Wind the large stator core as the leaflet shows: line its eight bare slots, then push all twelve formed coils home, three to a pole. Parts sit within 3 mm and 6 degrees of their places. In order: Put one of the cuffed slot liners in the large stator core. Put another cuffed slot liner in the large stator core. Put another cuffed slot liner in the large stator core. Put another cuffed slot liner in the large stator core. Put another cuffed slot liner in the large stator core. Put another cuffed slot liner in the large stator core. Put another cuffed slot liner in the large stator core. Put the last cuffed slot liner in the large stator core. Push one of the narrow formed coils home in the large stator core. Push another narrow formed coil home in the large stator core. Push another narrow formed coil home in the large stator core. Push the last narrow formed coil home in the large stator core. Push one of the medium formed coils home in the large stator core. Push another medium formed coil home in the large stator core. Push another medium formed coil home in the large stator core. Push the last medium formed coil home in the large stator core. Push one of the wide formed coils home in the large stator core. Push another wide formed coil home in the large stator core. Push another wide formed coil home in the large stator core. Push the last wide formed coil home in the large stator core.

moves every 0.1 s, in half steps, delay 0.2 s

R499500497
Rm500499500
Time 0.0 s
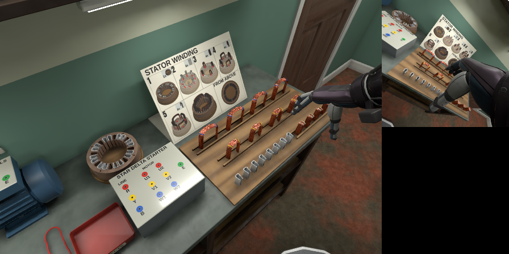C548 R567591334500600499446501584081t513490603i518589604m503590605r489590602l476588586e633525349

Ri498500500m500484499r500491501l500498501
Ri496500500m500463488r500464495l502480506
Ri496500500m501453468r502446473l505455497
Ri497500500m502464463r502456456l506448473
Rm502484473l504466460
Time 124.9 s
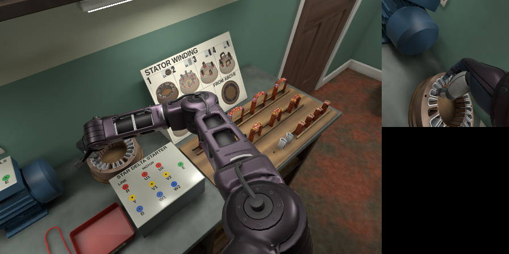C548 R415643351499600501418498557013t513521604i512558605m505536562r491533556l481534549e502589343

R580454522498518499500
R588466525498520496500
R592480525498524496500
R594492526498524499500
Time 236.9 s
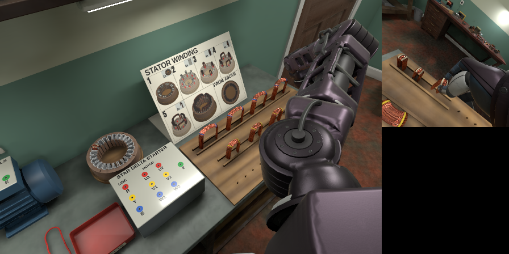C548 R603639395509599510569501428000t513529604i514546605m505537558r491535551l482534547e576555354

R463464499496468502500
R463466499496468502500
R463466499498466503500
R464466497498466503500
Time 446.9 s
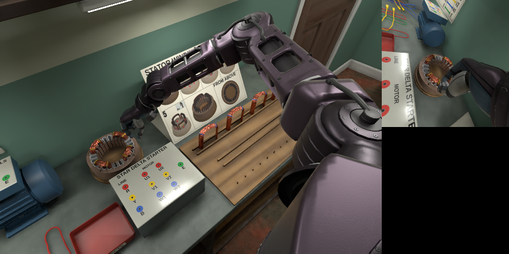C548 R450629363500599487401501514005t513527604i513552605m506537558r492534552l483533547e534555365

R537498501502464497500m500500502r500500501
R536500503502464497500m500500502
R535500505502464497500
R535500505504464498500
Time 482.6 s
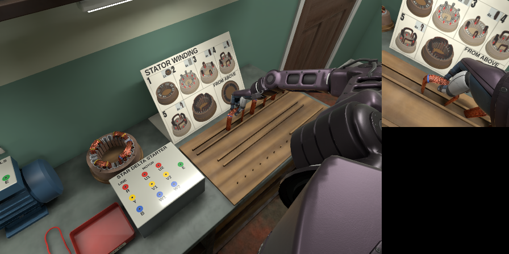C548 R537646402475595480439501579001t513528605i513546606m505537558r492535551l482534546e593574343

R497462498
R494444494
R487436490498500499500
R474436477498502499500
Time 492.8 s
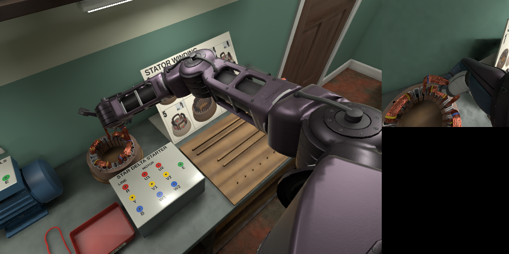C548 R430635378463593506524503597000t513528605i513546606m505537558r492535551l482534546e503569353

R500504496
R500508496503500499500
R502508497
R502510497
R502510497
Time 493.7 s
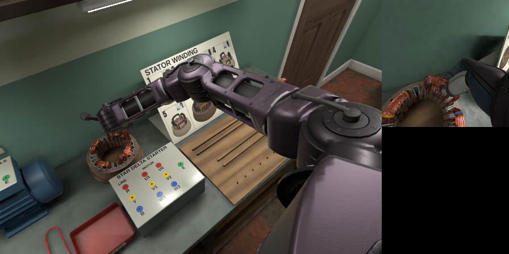C548 R430639378463593507523502597000t513528605i513546606m505537558r492535551l482534546e502571351

hold
hold
hold
hold
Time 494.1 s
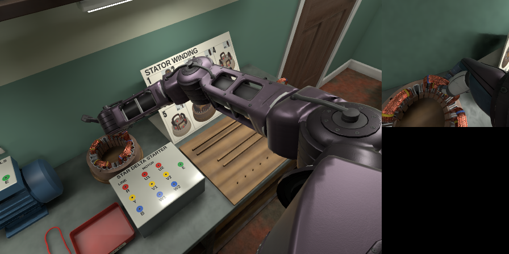C548 R430641378463593507524502597000t513528605i513546606m505537558r492535551l482534546e502572351

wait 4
Rt500503499i500497499
Rt500499500i500499500
Rt500498500i500502500
Rt500496500i499504500
Rt501491500i499512499m500500501r500500501l500500501
Rt501487499i499522498m500500503r500500502l500499502
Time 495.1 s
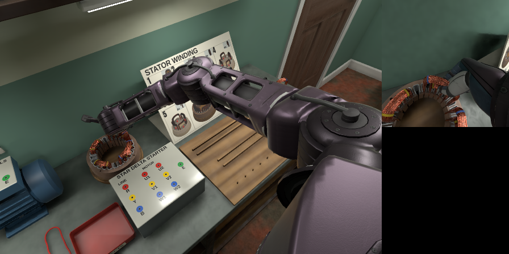C548 R430641378463593507524502597004t512526605i513548607m505537558r492535551l482534546e502572351

Rt501488499i499522496
R501498498t500497499i500507498l500499502
Rt500503500i500497500m500500502r500500502
Ri501493501l500500502
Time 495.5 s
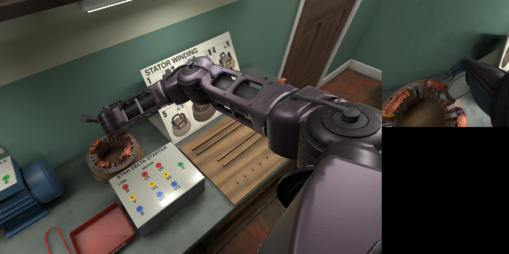C548 R430641378463593507524502597024t513514604i512565605m505537560r492535552l482533548e502572351

hold
Rr500499501
hold
Rr500499501
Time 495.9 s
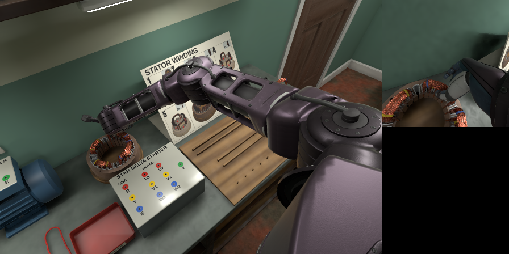C548 R430641378463593507524502597020t513517604i513562605m505537562r492535554l482533550e502572351

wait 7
R502492497
R503488495t500504500i500497500
R504488493t500504499
R503490490t500503500
Rt500504499i500497499
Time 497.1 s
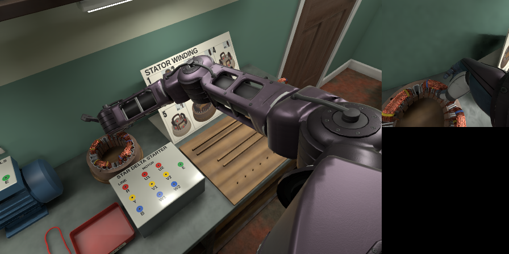C548 R430640377463593507524502597019t513517605i513561605m505537562r492534555l482533550e502571351

Rt499500500i499499500
Rt500504499i500496499
Rt500502501i500498501
Ri500497501
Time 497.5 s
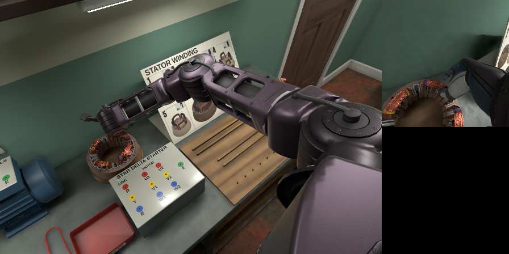C548 R431639377463593507524502597013t513522604i513558604m505537562r492534555l482533550e503571352

Rt500502501
Rt500504500i500495500
Rt500505500i501494500
Rt500505500i501494500
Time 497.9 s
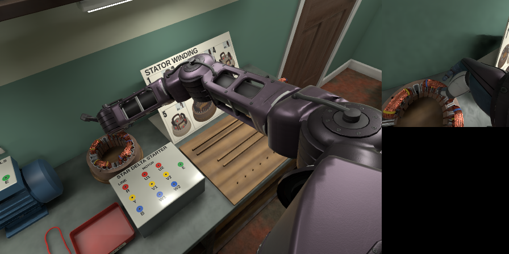C548 R431639377463593507524502597009t513524605i513555606m506537562r492534555l482533550e503571352

Rt499505500i500495500
Rt500504499i500496499
Rt500509497i501490497m500500499r500500498l500500499
Rt500501500i500499500m500500501r499500500l500499500
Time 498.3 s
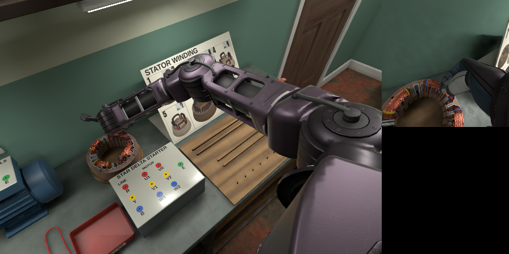C548 R431639376463593507524502597000t513530605i513548606m506537562r492534555l482533550e503571352

hold
Rm500500501r500500501l500500501
hold
Ri500501500
hold
R502500497
R502504497
R499506497
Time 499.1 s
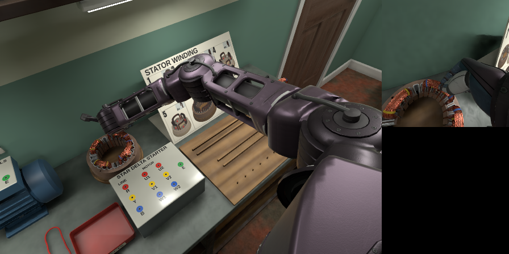C548 R431639376463593507524502597000t513532605i514547605m506537563r492534555l482533550e503571352

R499508497
R500508496e495500497
R503512495
R500514496500500500500
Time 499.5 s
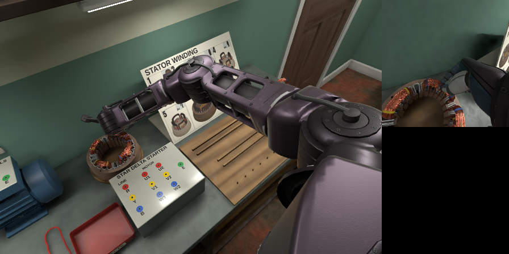C548 R430640377463593507524502597000t513532605i514547605m506537563r492534555l482533550e502572351

R499500497
hold
hold
hold
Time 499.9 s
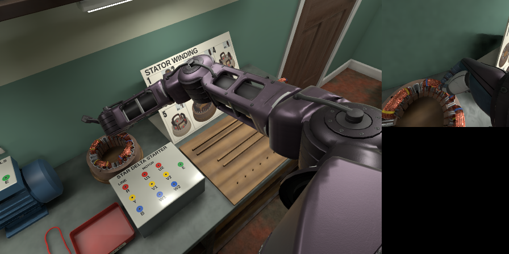C548 R431640376462592508524501597000t513532605i514547605m506537563r492534555l482533550e502571351

R502500497
hold
R502488497i499499500
R504468498
R517452499500496500500t500495500i499504500
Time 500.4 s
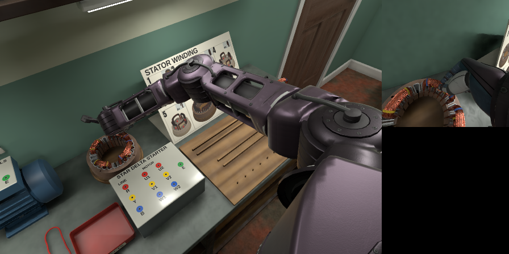C548 R430640376463592508524502597000t513532605i514547606m506537563r492534555l482533550e502571351

R540450496500488496500i499505500
R564458494500480493500t500489500i499511500
R583470494499476490500t500491500i499509500
R594480496499472490500t500491500i500509500
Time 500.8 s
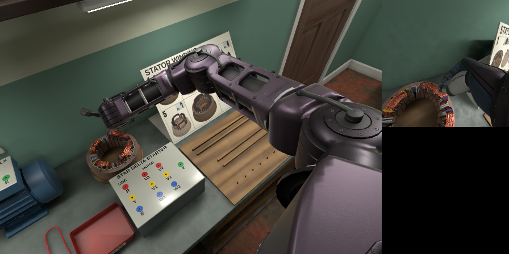C548 R434632376463593506520501598002t512529605i513550606m506537563r492534555l482533550e508566356

R593484500500472488500
R592492506500472488500
R592496511502474489500
R593498512502474489500
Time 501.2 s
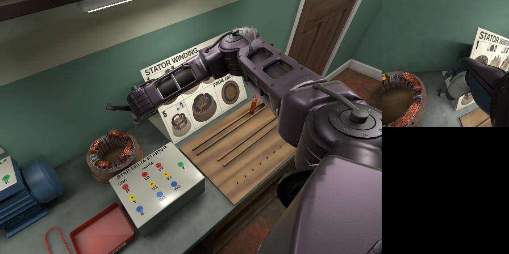C548 R453627376469595500501501600017t512519605i513560606m506537563r492534555l482533550e528561363

R592500514502474489500
R594500515501474491500
R596500516501476491500
R596498516502476489500
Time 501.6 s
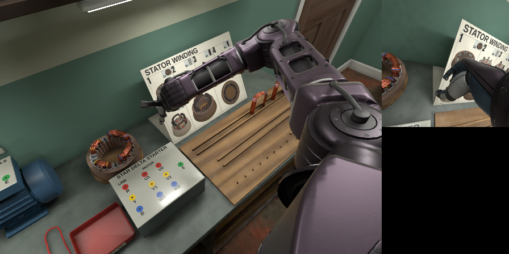C548 R470627379476597497484500599019t512518605i513561606m506537563r492534555l482533550e549559365

R592498514502474489500
R589498519502476489500
R585500525503482490500
R583500533505486491500e568500464
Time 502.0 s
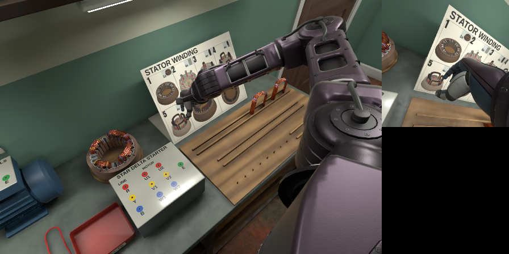C548 R493627383485599494464500593019t512518605i513561606m506537563r492534555l482533550e570557360

R582498538505486491500
R581496540505486491500
R584496539506488490500e545490469
R582500538506488490500
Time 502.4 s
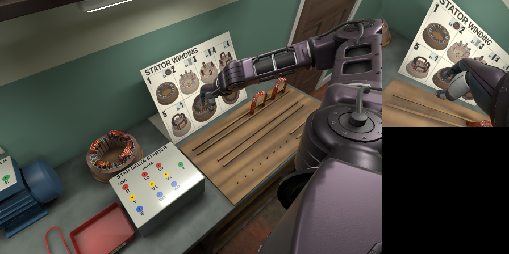C548 R509627389491600495454500589019t512518605i513561606m506537563r492534555l482533550e585556352

R582500538506488490500
R578502540506488490500
R579504543505490491500e514486488
R577510546504492493500
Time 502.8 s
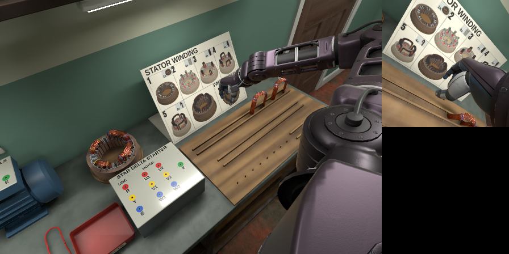C548 R530626399499600499445500584019t512518605i513561606m506537563r492534555l482533550e593553346

R575516550504496493500
R573520553504498493500
R572518555506498494500e493518508
R571518552506498494500
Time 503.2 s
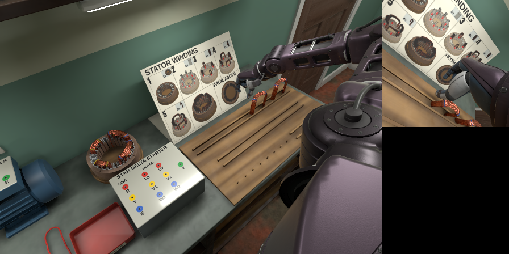C548 R547628409504600502440501580019t512517605i513561606m506537563r492534555l482533550e595550345

R563520543
R545524530502500497500
R520532514502500497500
R503528502
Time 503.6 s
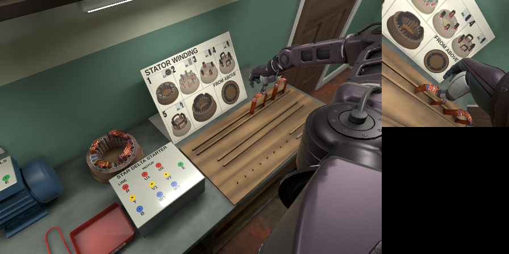C548 R562633420507600505440501580019t512518605i513561606m506537563r492534555l482533550e593556346

hold
hold
hold
hold
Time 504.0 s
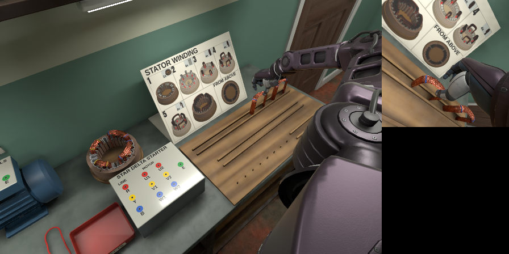C548 R565638422509599506440501580019t512517605i513561606m506537563r492534555l482533550e592559347

R497498498
R495500497
R493500496
R495498497
hold
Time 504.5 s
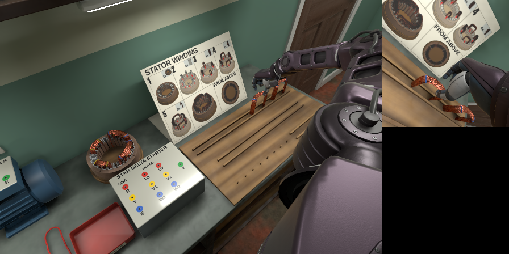C548 R565638422509599506440501580019t512518605i513561606m506537563r492534555l482533550e591559347

hold
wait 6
R497504501
R498510503
R498518503
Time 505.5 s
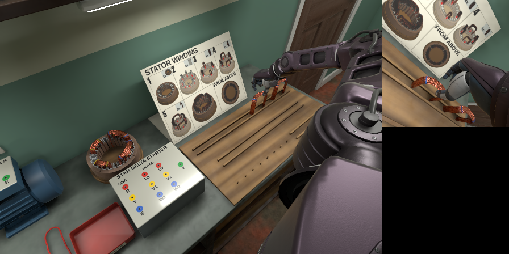C548 R565638422509599506440501580019t512518605i513561606m506537563r492534555l482533550e591559348

R498522503
R499520502
R498518499
R498514496500498500500e489506507
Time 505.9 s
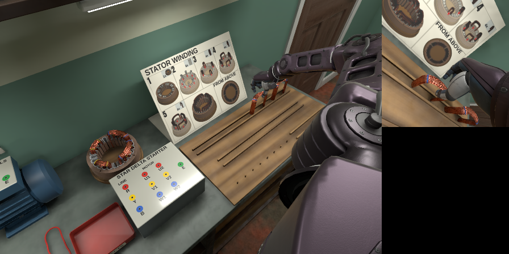C548 R565642423509599506440501580019t512517605i513561606m506537563r492534555l482533550e589562349

R497510498e484496511
hold
hold
hold
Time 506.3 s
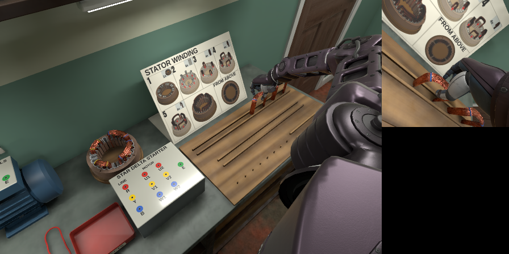C548 R564645424508599506439501579019t512517605i513561606m506537563r492534555l482533550e587563351

Rt500506500i500494500
hold
Rt500506500i500494500
Rt500505500i500493500
Rt500504500i500494500
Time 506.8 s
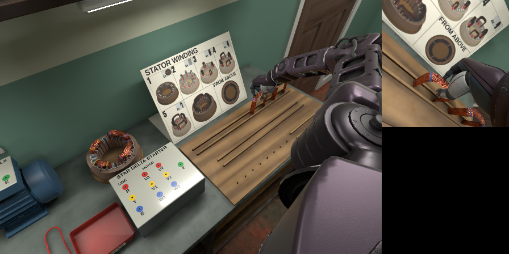C548 R564646424508599506439501579013t512521605i513557606m506537563r492534555l482533550e586563351

Rt500505500i500493500
Rt500505500i501493500
Rt500505500i501493500
Rt500501500i501495499
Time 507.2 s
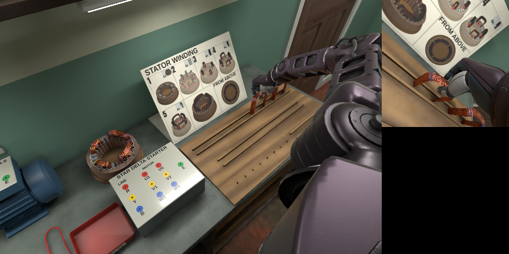C548 R564646424509599506439501579004t513527605i513550606m506537563r492534555l482533550e586563351

Rt501506498i501493497m500500498r500500499l500500499
Ri501494498m500500497r500500498l501500498
Ri501496498r500500497
Rm500500497l501500498
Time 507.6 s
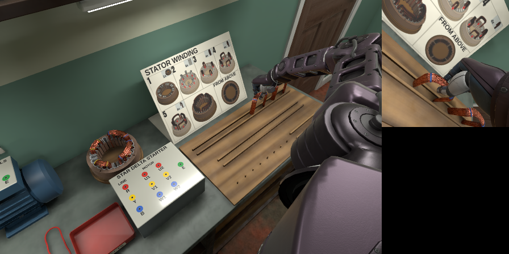C548 R564646424508599506439501579004t512525606i514546606m506537562r492534555l482533550e586563351

hold
hold
Ri500497498m500500499r500501499l500501499
hold
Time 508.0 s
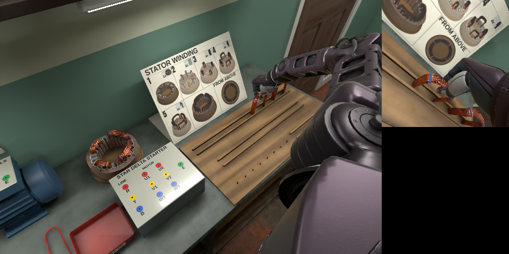C548 R564646424509599506439501579004t512525605i514545606m506537558r492534552l482533547e586563351

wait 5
R499480497
R498460496
R492442490
R483432482
R470434473500496500500
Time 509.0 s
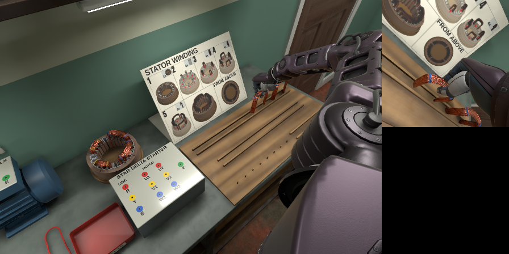C548 R564642424509599506439501579004t512525605i514545606m506537558r492534552l482534547e588560350

R458442465500494500500
R451444461500494500500
R450446458500494500500
R449450457500494500500
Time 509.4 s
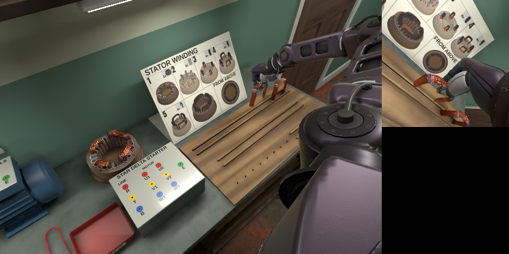C548 R559629419509599506437501578004t512525605i514545606m506537558r492534552l482534547e592549347

R446458458500494500500
R438474460500492500500
R429490462499490502500
R428498464499490502500
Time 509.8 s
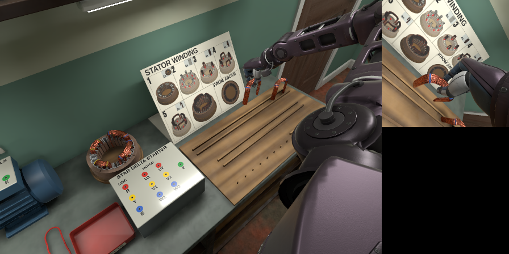C548 R550620412509599507434500575004t512525605i514545606m506537558r492534552l482534547e592539345

R429498462500490500500
R429496459500490500500
R428494457499490502500
R427496458497490501500
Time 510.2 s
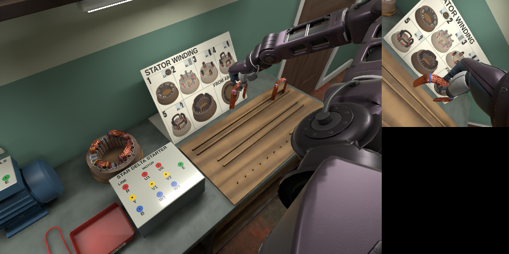C548 R535618404508599508428500570004t512525605i514545606m506537558r492534552l482534547e590539346

R430498460498490499500
R429498462500490500500
R427498463500490500500
R428498464500490500500
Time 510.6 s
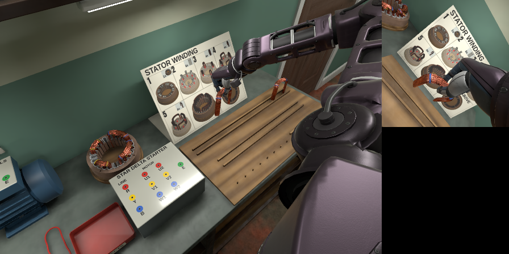C548 R520617396508599507424501565004t512525605i514545606m506537558r492534552l482534547e587543350

R428498461500490500500
R426498467500492500500
R429498474500492500500
R454498487
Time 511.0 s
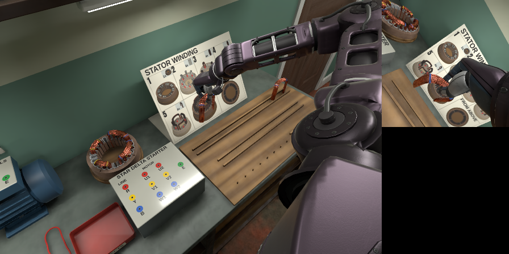C548 R505617388507599508419501559004t512525605i514545606m506537558r492534552l482534547e581549355

hold
R499498497
hold
hold
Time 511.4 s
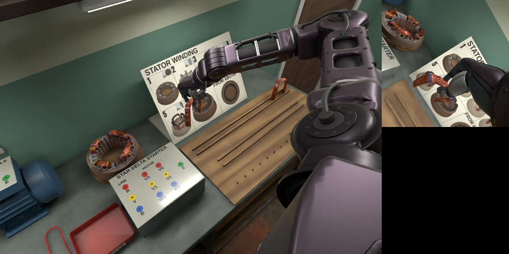C548 R495617385507599508417501556004t512525605i514545606m506537558r492534552l482534547e575553358

hold
R501500498
hold
R501500498
